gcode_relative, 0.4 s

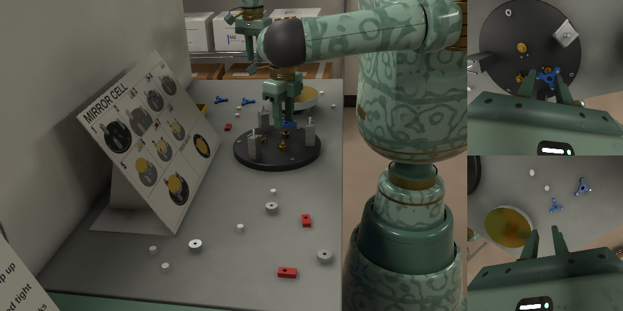R 385 -334 157, 0 0 -100, 72 -70 0, 27. L 344 -32 71, 1 1 -100, -70 -71 -1, 37. Base. Camera 492 1087 587, -1 -88 -48, -100 5 -8

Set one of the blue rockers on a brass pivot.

T2 G91 G1 X1.0 Y-0.5 Z-3.3 A-0.2 B0.2 C-0.2 S0.0
